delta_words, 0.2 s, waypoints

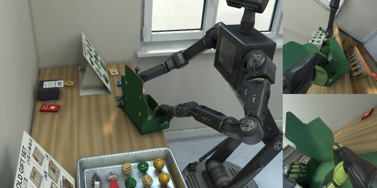R -6 930 1514, 47 14 -87, -88 0 -48, 96, tips 15 -36 107, 27 143 97, 4 126 122, -18 145 97, -39 124 85. L 120 935 1321, -45 89 6, 41 27 -87, 14, tips 13 -34 124, 21 -63 125, 4 -63 126, -13 -75 122, -29 -61 108. Base. Camera 1791, 1 51 86, 100 -2 0

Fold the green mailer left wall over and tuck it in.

R right 1 near 2 tipaway 0t500501501i500500500m500496502r500499501l500501499 L down 4 tipright 1 close 1t500500500i499501500m500500500r501500500l501498502 B500500500
